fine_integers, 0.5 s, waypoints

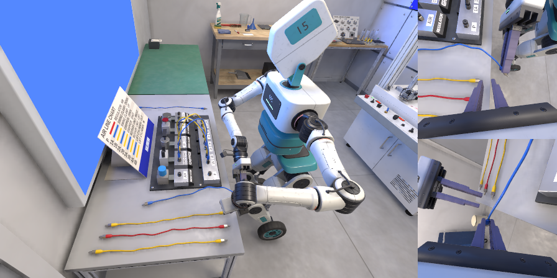R 329 366 31, 4 87 -49, 8 -49 -87, 12. L 386 422 53, -8 -36 -93, -97 -17 15, 23. Base. Camera 587 862 816, -13 -75 -65, -99 12 6
32898,36604,3086,-20805,-518,-921,1187,38611,42171,5256,21663,-17658,2367,2341,0,0,0

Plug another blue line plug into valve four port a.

32911,36632,3113,-20803,-508,-926,0,47178,41680,6378,18536,-25267,2015,2340,-2,-4,-2
